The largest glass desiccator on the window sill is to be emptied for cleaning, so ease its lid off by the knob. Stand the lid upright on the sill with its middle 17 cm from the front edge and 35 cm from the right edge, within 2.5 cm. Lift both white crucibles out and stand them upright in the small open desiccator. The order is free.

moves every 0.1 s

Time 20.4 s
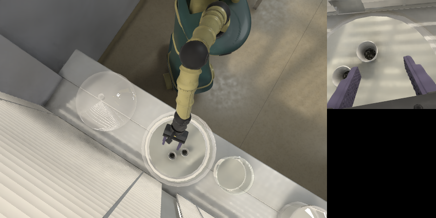C581 R507806249480582446406501535066e524693325

R503500478501509500500
R504500477501510500500
R504499478500509500500
R502499482500507501500
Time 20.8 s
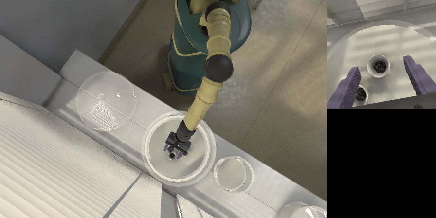C581 R508806239474583450412501548066e546698315

R501498486500506501500e542516486
R502498492e523510492
R500499497e510504497
hold
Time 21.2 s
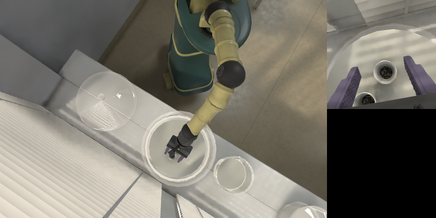C581 R509806235470582452415500552066e558703311

hold
hold
R500503501
R500507500500500500503
R499513500
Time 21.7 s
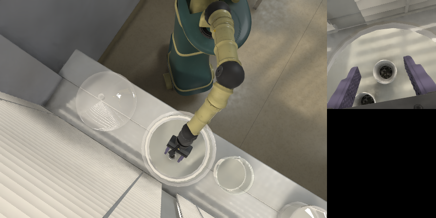C581 R509807235470582452415500552069e557704311

R499518499500500500494
R500520499
R500519500499500500496
R501514500
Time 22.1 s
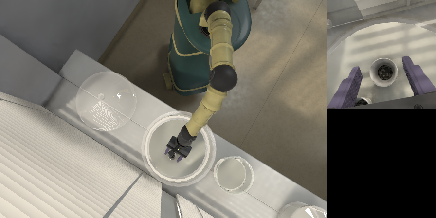C581 R509816235470582451415500552062e550708309

R500509501
hold
R500501500
hold
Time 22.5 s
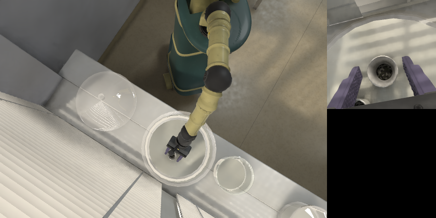C581 R509818235470582451415500552062e547709309

hold
R500500500500500500496
hold
R500500500500500500496
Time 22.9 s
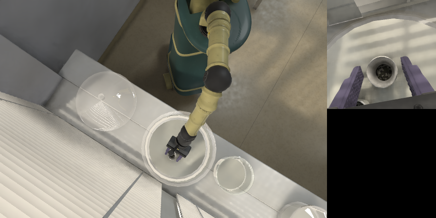C581 R509818235470582451415500552058e547709309

hold
R500499500500500500496
hold
R500499500500500500496
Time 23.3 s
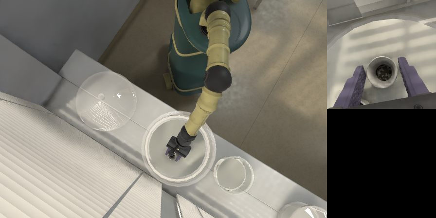C581 R509818235470582451415500552050e548709309

hold
R501500500500500500496
hold
R500500501500500500496
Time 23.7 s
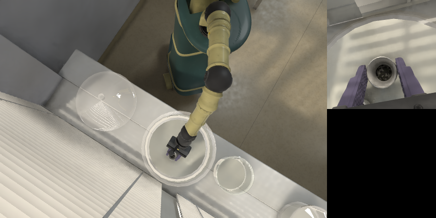C581 R509818235470582451415500552043e548709309

hold
R500500501500500500496
R500500500
R500500500500500500505
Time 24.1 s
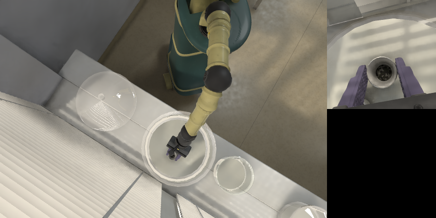C581 R509818235470582451415500552042e548709309

hold
hold
R500494500
R500487500
R500475500
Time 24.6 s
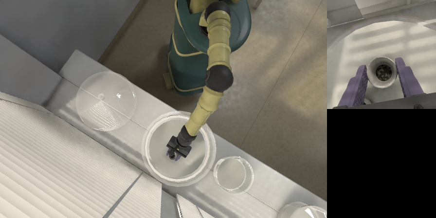C581 R509815235470582451415500552042e549708310

R500463501
R503453499501500500500
R509449497501498500500
R517449493500496500500
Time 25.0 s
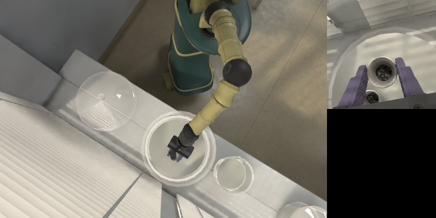C581 R511797234471582451414501551042e565700313

R524454491500494500500
R534463487500491501500
R543473482500489501500
R549483480500488500500
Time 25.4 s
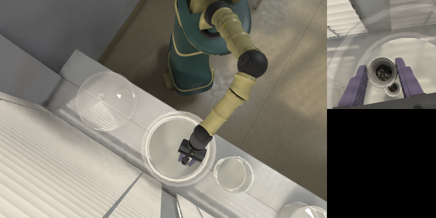C581 R523781230476582448409500542042e576695318

R551490479500488500500
R551496479500487500500
R552499479500487500500
R552500479500487499500
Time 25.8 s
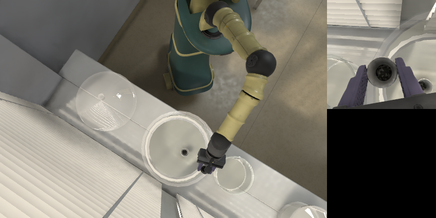C581 R548778220488582445402500522042e583697319

R553500480500486499500
R552500480500486500500
R552500480499487500500
R552503480499487500500
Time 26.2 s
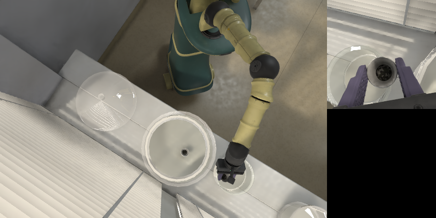C581 R571778211499582443400500501042e588703317

R549508481500488500500
R541520484500490499500
R532531488500492499500
R519537493499494500500
